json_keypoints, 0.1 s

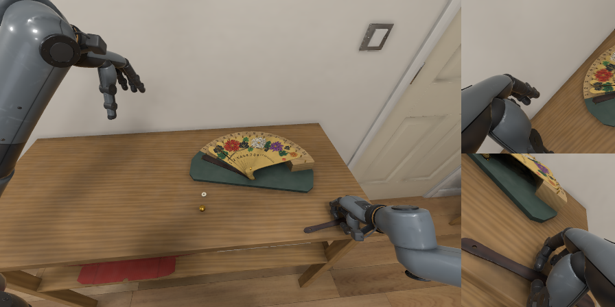R 461 -277 8, 0 0 -100, 97 23 0, 5, tips 18 30 108, 25 59 109, 6 45 63, -14 43 56. L 515 319 345, 0 0 -100, -100 0 0, 96, tips 17 13 122, 29 -106 123, 6 -107 125, -18 -107 121. Base. Head 8 45. Camera 130 12 594, 70 10 -71, 14 -99 0
{"right": {"points": [461.5, -277.0, 128.4, 449.2, -279.7, 8.4, 473.5, -273.9, 8.4], "thumb": [17.6, 30.3, 108.3], "index": [25.0, 58.7, 109.2], "middle": [5.6, 44.9, 63.4], "ring": [-13.6, 43.0, 56.3]}, "left": {"points": [515.6, 319.0, 465.4, 457.5, 318.9, 345.4, 573.5, 318.9, 345.3], "thumb": [16.8, 12.6, 122.0], "index": [29.1, -106.0, 123.5], "middle": [5.6, -106.9, 124.6], "ring": [-18.0, -107.0, 121.0]}, "base": [0.0, 0.0, 0.000], "head": [0.145, 0.791]}

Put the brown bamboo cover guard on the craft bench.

{"right": {"points": [461.6, -276.9, 123.2, 451.7, -279.1, 3.3, 471.2, -274.5, 3.2], "thumb": [19.3, 35.8, 106.0], "index": [25.0, 54.1, 107.0], "middle": [5.6, 44.9, 63.3], "ring": [-13.5, 43.1, 56.2]}, "left": {"points": [515.6, 319.1, 465.3, 457.6, 319.0, 345.3, 573.6, 319.0, 345.3]}}
